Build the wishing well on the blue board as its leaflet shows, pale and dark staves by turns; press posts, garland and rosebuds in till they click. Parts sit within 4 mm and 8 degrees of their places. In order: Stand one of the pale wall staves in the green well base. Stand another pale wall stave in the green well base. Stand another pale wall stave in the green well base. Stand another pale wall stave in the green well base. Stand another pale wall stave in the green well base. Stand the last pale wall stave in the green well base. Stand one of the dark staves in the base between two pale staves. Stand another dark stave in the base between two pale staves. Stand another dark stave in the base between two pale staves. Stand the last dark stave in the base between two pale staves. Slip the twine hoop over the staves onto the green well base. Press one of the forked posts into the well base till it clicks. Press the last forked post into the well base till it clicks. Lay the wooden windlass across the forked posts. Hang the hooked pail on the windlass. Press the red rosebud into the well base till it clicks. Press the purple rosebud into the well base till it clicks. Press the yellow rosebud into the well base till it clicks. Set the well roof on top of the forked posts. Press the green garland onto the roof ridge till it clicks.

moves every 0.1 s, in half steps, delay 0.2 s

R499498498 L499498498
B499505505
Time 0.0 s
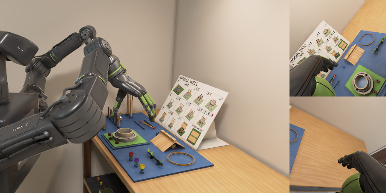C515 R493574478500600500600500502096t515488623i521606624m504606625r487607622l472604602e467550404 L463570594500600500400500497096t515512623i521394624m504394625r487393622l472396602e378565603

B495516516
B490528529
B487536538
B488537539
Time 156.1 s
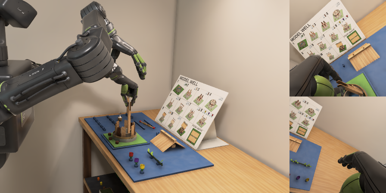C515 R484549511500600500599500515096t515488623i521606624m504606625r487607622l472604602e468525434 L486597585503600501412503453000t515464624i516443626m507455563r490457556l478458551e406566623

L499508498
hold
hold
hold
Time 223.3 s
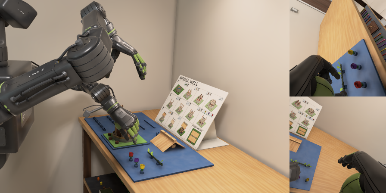C515 R484549511500600500599500515096t515488623i521606624m504606625r487607622l472604602e468525435 L490622542534591525431506572017t515475624i515431626m507456574r490460566l479461559e421579614

L498522497
L499512498
L497504499
hold
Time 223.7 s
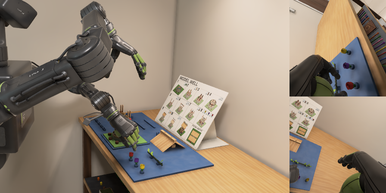C515 R484549511500600500599500515096t515488623i521606624m504606625r487607622l472604602e468525435 L490629541534591525431506572017t515475624i515431626m507456574r490460566l479461559e421582613

L499498498
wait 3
L498500497
L499504498
L499510498
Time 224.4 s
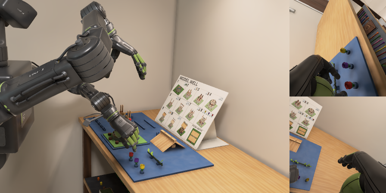C515 R484549511500600500599500515096t515488623i521606624m504606625r487607622l472604602e468525434 L490630542534591525431506572017t515475624i515431626m507456574r490460566l479461559e420583613

L499514498
L500516496
L501516497
L499514498
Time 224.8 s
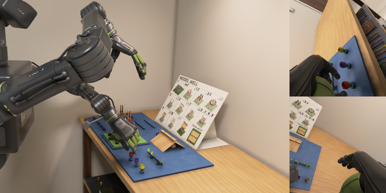C515 R484549511500600500599500515096t515488623i521606624m504606625r487607622l472604602e468525434 L490632542534591525431506572017t515475624i515431626m507456574r490460566l479461559e420584613

L499512498
L499508498
hold
L499500498
